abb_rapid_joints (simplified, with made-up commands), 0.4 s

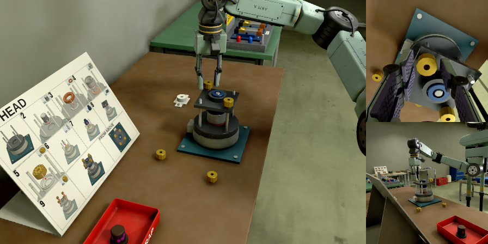R joints 73 107 -73 95 -71 104 -88, 683 -185 183, 0 0 -100, -90 -43 0, 36. Torso joints 618. Base. Camera 451 714 643, 28 -79 -55, -95 -32 -1
MoveAbsJ [72.5,106.8,-73.5,95.2,-71.0,104.1,-88.2], v10, fine, tool0;
g_MoveTo 36.2;
Set_torso [617.7];
Set_base [0.0,0.0,0.0];

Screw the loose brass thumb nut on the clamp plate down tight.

MoveAbsJ [72.3,106.3,-73.0,94.9,-71.5,105.0,-139.3], v10, fine, tool0;
Set_torso [616.6];
Set_base [-0.1,0.0,0.0];
